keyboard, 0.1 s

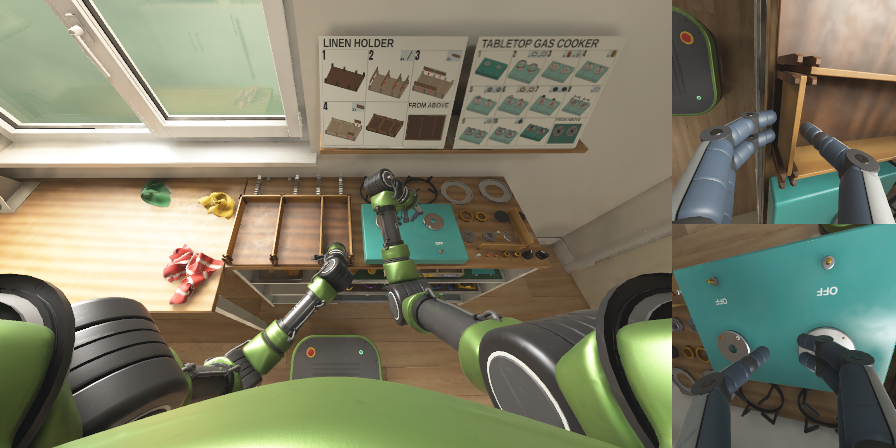R 262 710 462, 27 96 0, -96 27 0, 30, tips 0 -24 146, 12 23 147, -12 23 147. L 0 810 341, 0 96 27, 0 -27 96, 26, tips 0 26 145, 12 -17 146, -12 -17 146. Base. Head 0 58. Camera 1639, 0 85 53, 100 0 0

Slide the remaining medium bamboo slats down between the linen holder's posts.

L> r8 x1
